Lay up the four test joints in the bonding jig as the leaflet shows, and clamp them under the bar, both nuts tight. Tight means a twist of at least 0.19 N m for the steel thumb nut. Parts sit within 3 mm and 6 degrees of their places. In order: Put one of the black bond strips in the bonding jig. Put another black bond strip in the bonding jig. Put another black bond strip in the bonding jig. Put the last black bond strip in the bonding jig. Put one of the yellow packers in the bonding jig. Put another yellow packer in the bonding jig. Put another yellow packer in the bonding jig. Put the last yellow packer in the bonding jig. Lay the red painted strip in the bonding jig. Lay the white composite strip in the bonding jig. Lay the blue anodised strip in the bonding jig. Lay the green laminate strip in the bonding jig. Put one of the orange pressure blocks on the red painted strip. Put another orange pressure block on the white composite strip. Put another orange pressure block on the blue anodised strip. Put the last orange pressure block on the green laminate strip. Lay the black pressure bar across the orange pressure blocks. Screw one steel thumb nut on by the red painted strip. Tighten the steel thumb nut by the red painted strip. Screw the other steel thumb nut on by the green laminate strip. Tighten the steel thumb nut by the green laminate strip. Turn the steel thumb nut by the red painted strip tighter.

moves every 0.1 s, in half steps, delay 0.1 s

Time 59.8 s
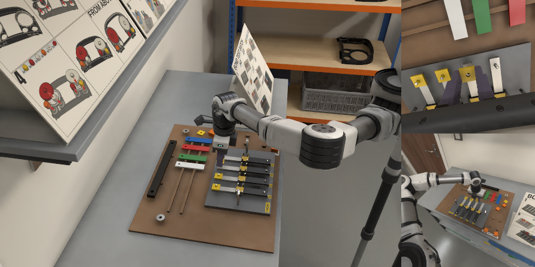C537 R513714497494600502520500598024e566638422

R502510500
R500510500
R500510500
R500512500
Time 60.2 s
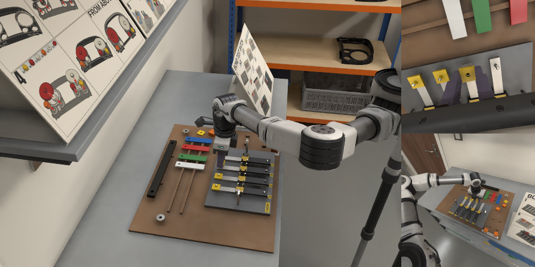C537 R513716497494600502520500598024e565639422

R500514500
R500518500
R500522500500500500500
hold
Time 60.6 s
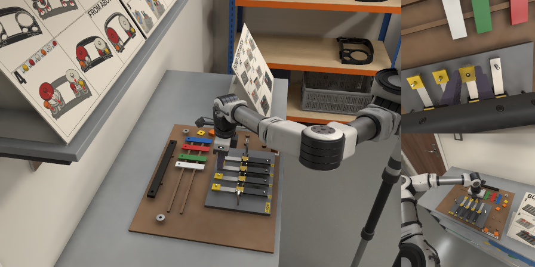C537 R513717497493600501520500598024e565639422

R500510502
hold
hold
R500500500500500500514
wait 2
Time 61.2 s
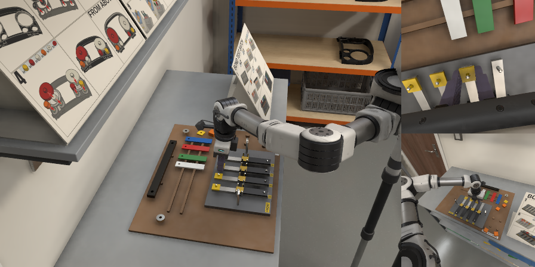C537 R513719497493600501520500598024e565640422

hold
hold
hold
R500492500
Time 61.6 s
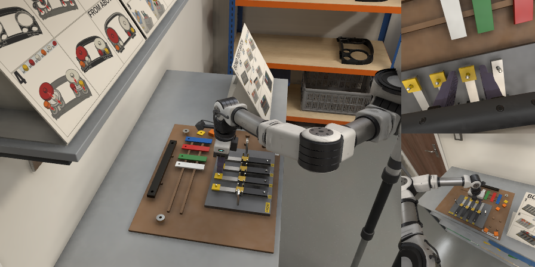C537 R513719497493600501520500598038e565640422

R498478500
R497468506
R492464523500502496500
R486466545500506494500
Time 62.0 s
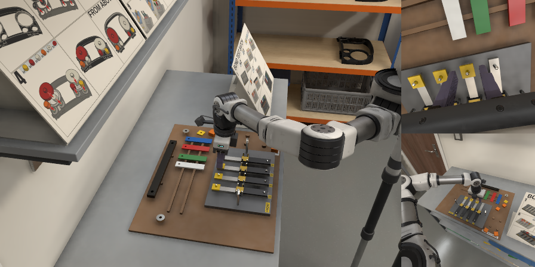C537 R513714498493600501520500598038e565638422

R480474572498512494500
R475482588498516496500
R472488595498518496500
R470494593498520496500
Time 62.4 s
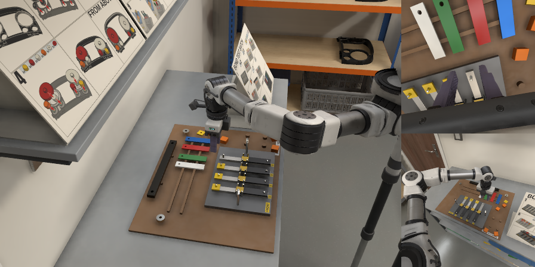C537 R508709514497600501529500596038e557637434

R470498593500522496500
R470504593500522498500
R468508595500520500500
R469516591500518500500
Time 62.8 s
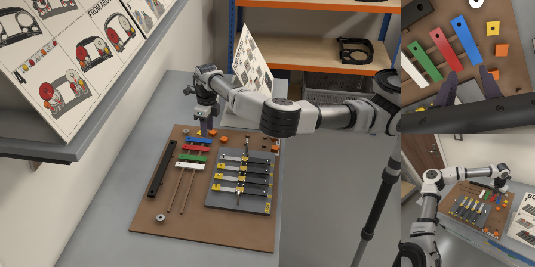C537 R501709534500600500544500590038e547640453

R471528583500514502500
R477536564500510502500
R487538539
R495530516
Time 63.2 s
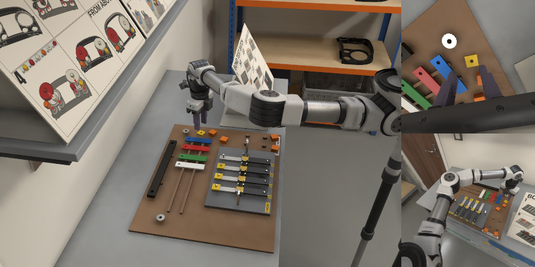C537 R496715550501600499552500585038e542645472

hold
hold
R500500500
hold
hold
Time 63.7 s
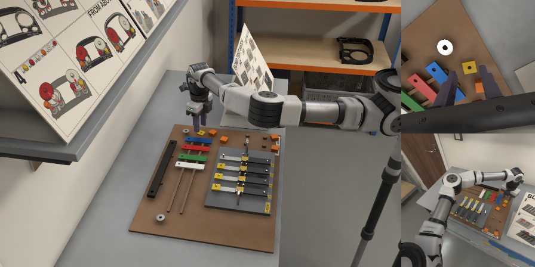C537 R496718551500600500552500586038e542647474

R504514500500502500500
R506526500500504500500
R506530500
R504526500
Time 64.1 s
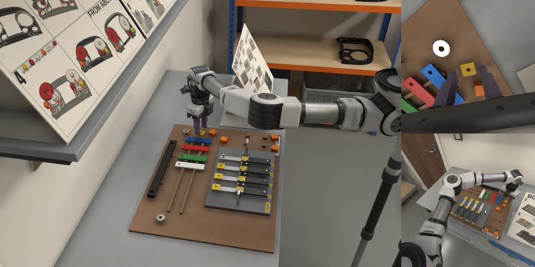C537 R496721551500600500553500585038e542648474

R502518500
R500510500
hold
hold
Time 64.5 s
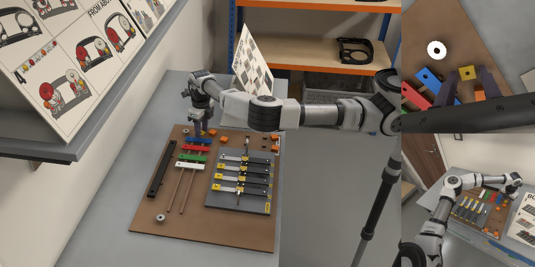C537 R497725551500600500553500585038e542650474

R500502500500500500477
hold
hold
hold
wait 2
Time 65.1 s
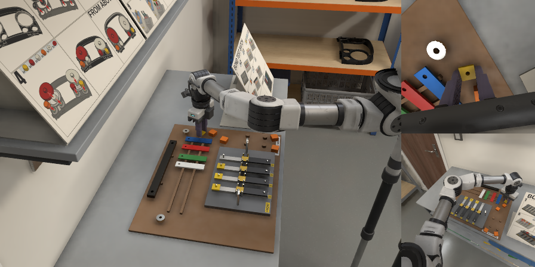C537 R497725551500600500553500585025e542651474

hold
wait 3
R500482498
R503460492500498500500
R514442471500492500500
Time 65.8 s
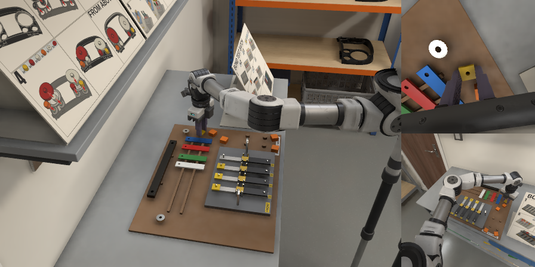C537 R497722550500600500553500585025e542650474

R526440446500486500500
R534452423500478500500
R540470406500474498500
R544488396500472498500
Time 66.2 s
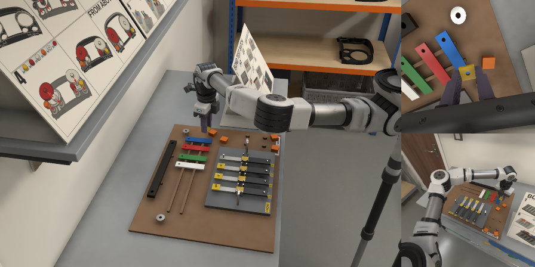C537 R503711538499600500542500591025e545642461

R545500394500472498500
R544506400500474498500
R539508412500478498500e543498418
R529514439500486500500
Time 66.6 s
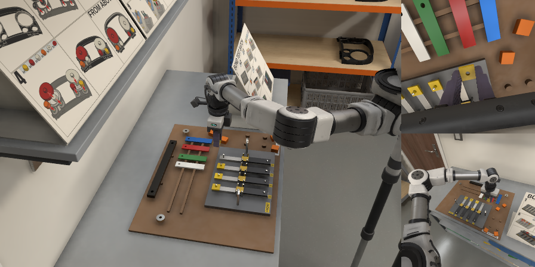C537 R512711516500600500524500597025e553637440

R519518466
R509514487
hold
R500500500
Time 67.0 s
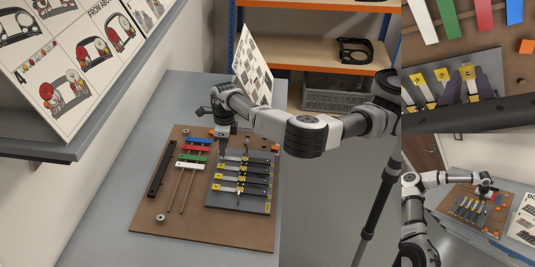C537 R515714510500600500520500598025e558638431

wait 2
R504500498
R506502496500498500500
R504506498
R502510500
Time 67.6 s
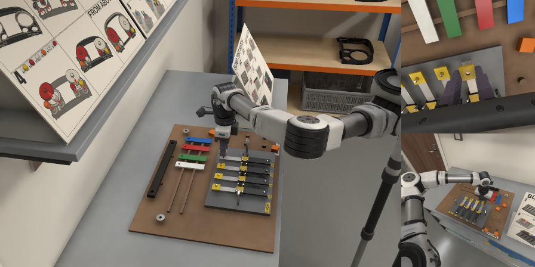C537 R516714509500600500519500598025e559638431

R500512500
R500512500
R500512502
R500512502
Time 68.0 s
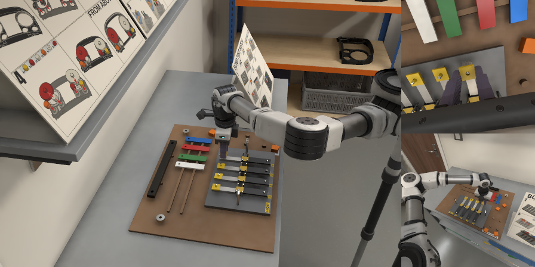C537 R516716509500600500519500598025e558639431

R500512502
R500512500
R500510500
hold
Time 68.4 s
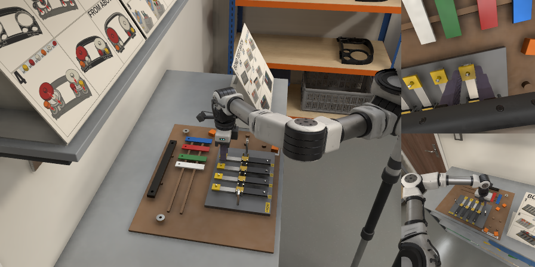C537 R516718509500600500519500598025e558640431

hold
R500500500500500500515
R500500500500500500513
hold
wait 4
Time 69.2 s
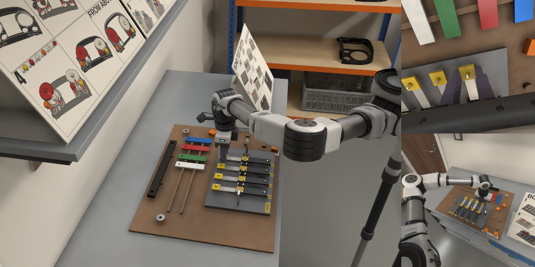C537 R516719509500600500519500598027e558641431

hold
hold
R496488502
R490472505
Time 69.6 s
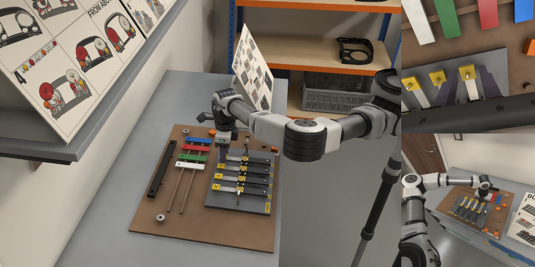C537 R516719509500600500519500598038e558641431

R471464518
R447468537
R422482551
R408496554
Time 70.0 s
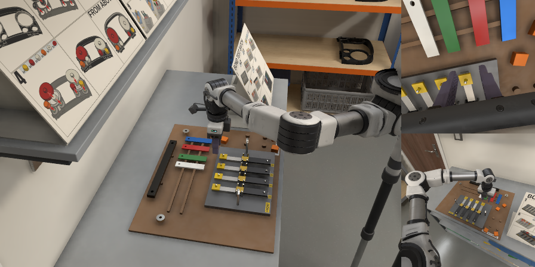C537 R508712514500600500519500598038e555639436

R406504552
R412508549
R435516538
R460522521
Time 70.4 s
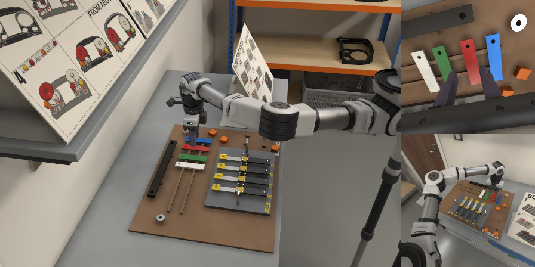C537 R489713525500600500519500598038e546643454

R481518508
hold
hold
R498514500500502500496
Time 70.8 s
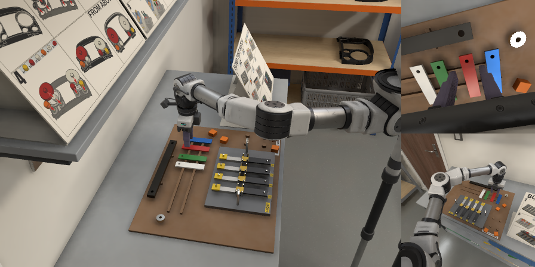C537 R485716527500600500519500598038e544646460

R496526502
R498530502
R502526500
R502518500
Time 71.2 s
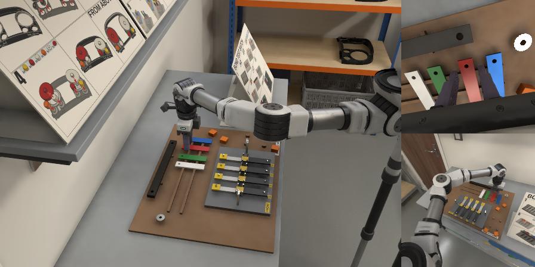C537 R485721527500600500520500598034e544648460

R500510500
R498504500
hold
R500502500500500500481
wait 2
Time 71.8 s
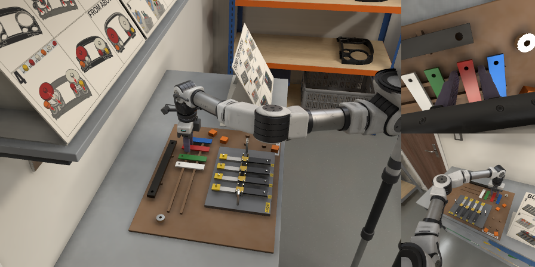C537 R485723527500600500520500598034e544649460

hold
hold
hold
hold
hold
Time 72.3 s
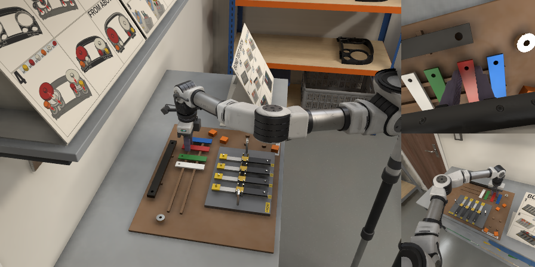C537 R485723527500600500520500598024e544649460

R500486498
R501470492
R510454473500500498500
R522448450500500496500
R532460429500500494500
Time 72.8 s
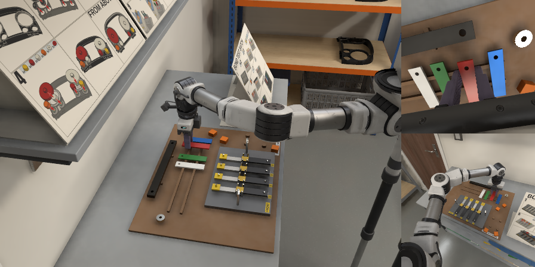C537 R486717525500600500520500598024e545646458

R537476417500500494500
R541488410499500492500
R543492408498500494500
R544498406498500494500
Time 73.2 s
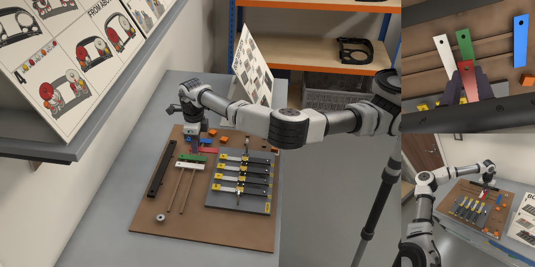C537 R494711508504600500520500598024e552641442

R544500406
R545502408
R543504410
R539508416
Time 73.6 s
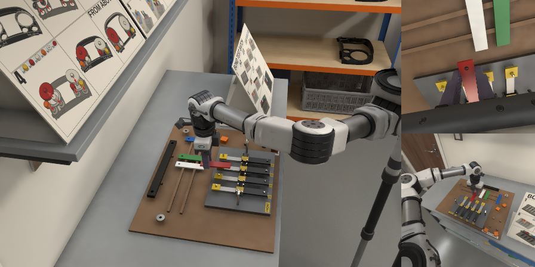C537 R503711488506600499520500598024e563639425

R534512427
R524514452
R512514475
R505508490
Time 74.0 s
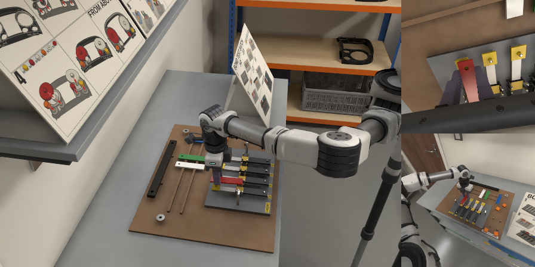C537 R510713473506600499520500598024e573638415

hold
R500500500
hold
hold
hold
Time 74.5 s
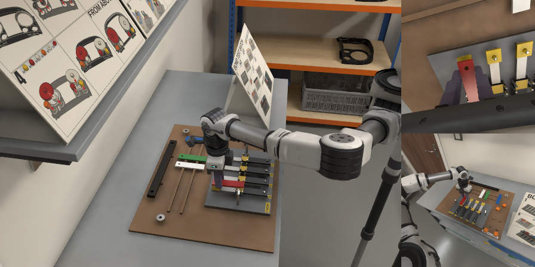C537 R511714472507600499520500598024e574639414

hold
R500500498500498500500
R500502498
R500506498
R500510500
R500510502
